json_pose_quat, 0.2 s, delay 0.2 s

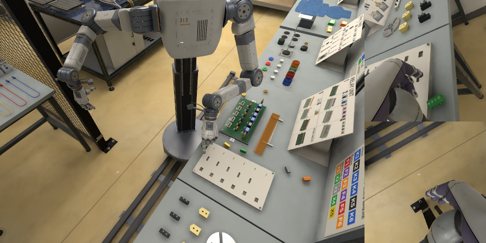R 62 -582 102, -66 24 -71, 67 -24 -71, 96, tips 15 -12 123, 21 106 124, 4 106 125, -13 107 122, -28 104 102. L 448 4 48, 0 0 -100, -96 28 0, 70, tips 15 12 123, 15 -104 124, 7 -43 74, -10 -40 66, -21 -39 59. Base. Camera 984 -191 910, -62 9 -78, 17 99 -2
{"right": {"position": [0.062, -0.582, 0.102], "rotation": [0.313, -0.757, -0.531, 0.218], "gripper": 0.096, "thumb": [0.015, -0.012, 0.123], "index": [0.021, 0.106, 0.124], "middle": [0.004, 0.106, 0.125], "ring": [-0.013, 0.107, 0.122], "little": [-0.028, 0.104, 0.102]}, "left": {"position": [0.448, 0.004, 0.048], "rotation": [0.001, -0.600, 0.800, 0.001], "gripper": 0.070, "thumb": [0.015, 0.012, 0.123], "index": [0.015, -0.104, 0.124], "middle": [0.007, -0.043, 0.074], "ring": [-0.010, -0.040, 0.066], "little": [-0.021, -0.039, 0.059]}, "base": [0.000, 0.000, 0.000]}

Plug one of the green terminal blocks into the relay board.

{"right": {"position": [0.062, -0.582, 0.101]}, "left": {"position": [0.446, 0.002, 0.038], "rotation": [-0.002, -0.600, 0.800, -0.004], "gripper": 0.038, "thumb": [0.015, -0.012, 0.124], "index": [0.015, -0.082, 0.126], "ring": [-0.010, -0.040, 0.065]}}
